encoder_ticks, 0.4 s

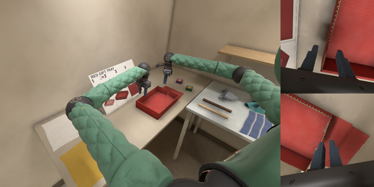R joints 82 42 -82 81 92 -92 -25, 899 -283 111, -10 11 -99, 88 -44 -14, 11. L joints 80 20 -82 85 -100 93 0, 844 -46 93, 0 0 -100, -91 -43 0, 40. Torso joints 625. Base. Camera 79 349 701, 73 -36 -58, -42 -91 3
2981,2530,1112,2966,3095,1005,1762,11,2957,2274,1111,3020,906,3106,2045,40,625,0,0,2048

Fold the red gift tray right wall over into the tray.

2970,2553,1130,2950,3117,1006,1903,8,2939,2272,1100,3012,889,3085,2040,40,625,0,0,2048
